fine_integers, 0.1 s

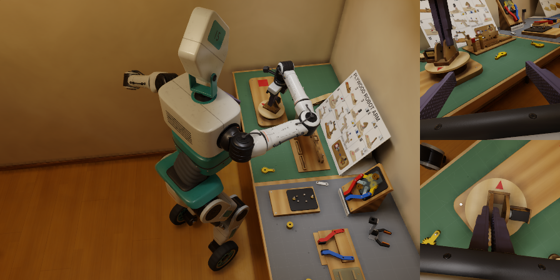R 489 6 108, -3 21 -98, 98 17 0, 5. L 323 121 80, 33 -93 -18, -94 -33 0, 128. Base. Camera -522 -830 1407, 37 51 -77, 77 -64 -5
48861,634,10767,-19113,-22781,-2060,545,32321,12127,7992,16065,-11346,13441,12800,0,0,0

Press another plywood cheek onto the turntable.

48882,624,10712,-19120,-22781,-2062,0,32318,12127,7988,16065,-11347,13439,12800,-13,-2,-1
